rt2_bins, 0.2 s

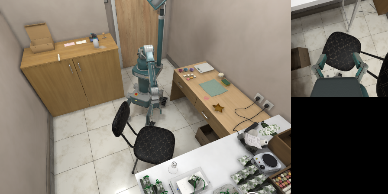R 624 398 132, 52 34 -78, 56 -83 1, 65. Base. Camera 1459 683 1249, -63 -29 -72, -41 91 -1

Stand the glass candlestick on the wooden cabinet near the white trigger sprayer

0 128 129 128 128 128 128 20 156 152 128
